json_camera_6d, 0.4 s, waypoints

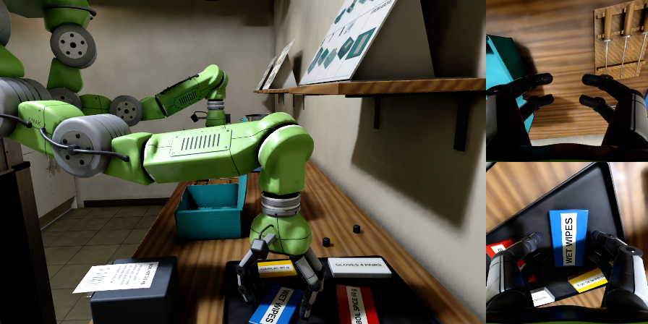R 61 221 526, 2 98 21, -90 -7 43, 74, tips 19 -45 147, 18 45 146, -18 44 146, -18 -44 146. L -89 -35 1147, 3 98 22, 15 -22 96, 39, tips 19 28 130, 18 -28 131, -18 -28 131, -18 27 131. Base. Camera 361, -3 -98 -21
{"right": {"position": [0.061, 0.221, 0.526], "rotation": [-0.434, 0.203, -0.878, -0.901, -0.073, 0.428], "gripper": 0.074, "thumb": [0.019, -0.045, 0.147], "index": [0.018, 0.045, 0.146], "middle": [-0.018, 0.044, 0.146], "ring": [-0.018, -0.044, 0.146]}, "left": {"position": [-0.089, -0.035, 1.147], "rotation": [-0.988, -0.002, 0.158, 0.154, -0.218, 0.964], "gripper": 0.039, "thumb": [0.019, 0.028, 0.130], "index": [0.018, -0.028, 0.131], "middle": [-0.018, -0.028, 0.131], "ring": [-0.018, 0.027, 0.131]}, "base": [0.000, 0.000, 0.000]}

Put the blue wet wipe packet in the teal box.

{"right": {"position": [0.061, 0.232, 0.529], "rotation": [-0.436, 0.202, -0.877, -0.899, -0.063, 0.432], "gripper": 0.073, "thumb": [0.019, -0.045, 0.146], "index": [0.018, 0.044, 0.146], "middle": [-0.018, 0.043, 0.146], "ring": [-0.018, -0.044, 0.146]}, "left": {"position": [-0.089, -0.036, 1.147], "rotation": [-0.988, -0.002, 0.157, 0.154, -0.218, 0.964], "gripper": 0.040, "thumb": [0.019, 0.028, 0.130], "index": [0.018, -0.028, 0.131], "middle": [-0.018, -0.028, 0.131], "ring": [-0.018, 0.028, 0.131]}, "base": [0.000, 0.000, 0.000]}
